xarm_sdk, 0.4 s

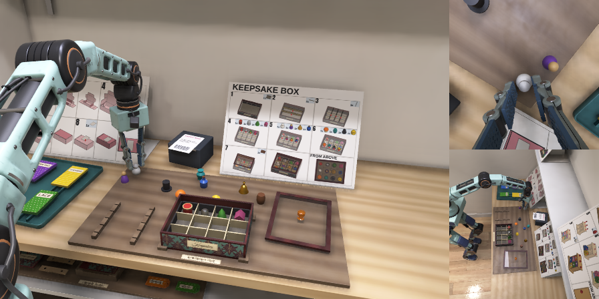R 664 212 59, 0 0 -100, -87 50 0, 26. Base. Camera -121 -385 626, 82 31 -48, 36 -93 2
arm.set_servo_cartesian([663.6, 211.8, 58.7, 179.8, 0.0, -119.8])
arm.set_gripper_position(162)
base.move(0.0, 0.0, 0.0)

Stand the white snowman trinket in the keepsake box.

arm.set_servo_cartesian([663.6, 211.8, 58.7, 179.9, 0.0, -119.8])
arm.set_gripper_position(63)
